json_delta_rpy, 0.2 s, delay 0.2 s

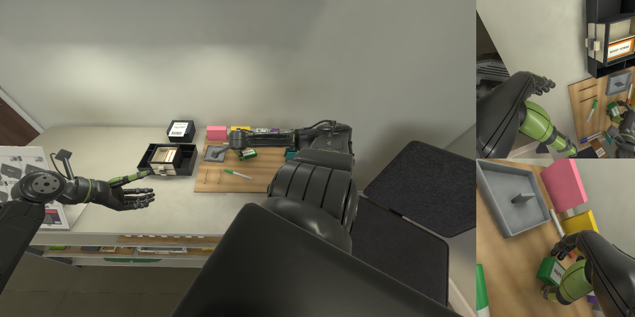R 356 -564 32, -21 -27 -94, 78 -62 0, 52, tips 15 13 124, 24 80 125, 6 81 125, -10 40 66, -21 39 60. L 464 -178 178, -46 -85 -24, -28 -12 95, 96, tips 15 12 123, 21 -106 124, 4 -106 125, -13 -107 122, -28 -104 102. Base. Head -58 47. Camera 65 -71 621, 36 -58 -73, -85 -53 0

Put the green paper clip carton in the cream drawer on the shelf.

{"right": {"grip": 0.39, "thumb": {"thumb_x": 0.1, "thumb_y": 1.9, "thumb_z": 0.1}, "index": {"index_x": 0.0, "index_y": -3.6, "index_z": 0.0}, "middle": {"middle_x": 0.0, "middle_y": -3.7, "middle_z": 0.0}}}
